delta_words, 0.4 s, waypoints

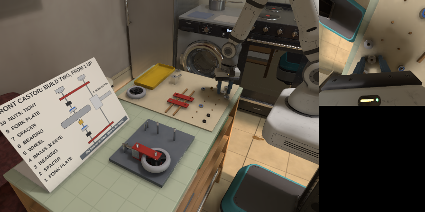R 319 629 984, 0 100 -1, -100 0 -2, 40. Camera 1453, 0 59 81, 100 1 0

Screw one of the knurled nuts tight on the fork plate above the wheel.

R left 1 down 1 tipaway 0 close 26
